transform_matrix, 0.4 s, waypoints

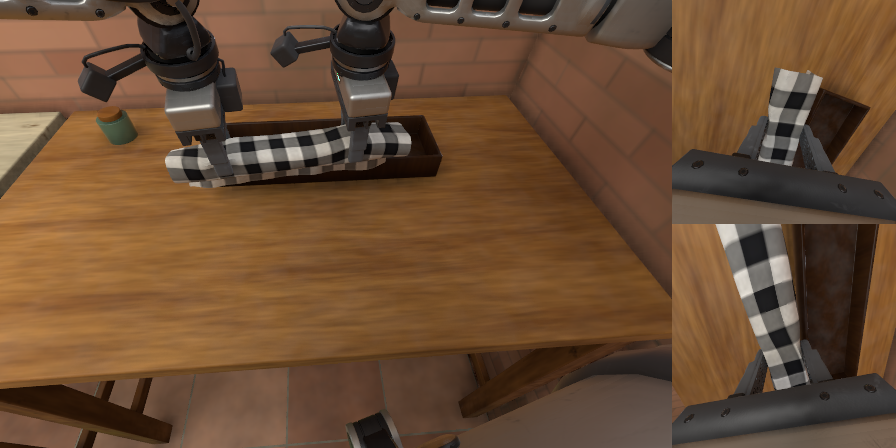R 475 -173 135, 17 -2 -98, 98 -13 18, 45. L 497 9 143, 17 -3 -98, 98 -13 18, 44. Base. Head -19 50. Camera 112 -25 415, 60 -21 -77, -32 -95 0
right matrix: 0.136 0.975 0.175 0.475 0.991 -0.133 -0.025 -0.173 -0.001 0.176 -0.984 0.135; gripper: 0.045
left matrix: 0.132 0.976 0.175 0.497 0.991 -0.128 -0.030 0.009 -0.007 0.177 -0.984 0.143; gripper: 0.044
base: 0.000 0.000 0.000
head: -0.329 0.881

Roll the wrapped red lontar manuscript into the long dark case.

right matrix: 0.137 0.975 0.177 0.475 0.991 -0.135 -0.026 -0.174 -0.002 0.179 -0.984 0.135; gripper: 0.035
left matrix: 0.132 0.976 0.171 0.497 0.991 -0.129 -0.029 0.009 -0.007 0.174 -0.985 0.143; gripper: 0.034
base: 0.018 0.000 -0.048
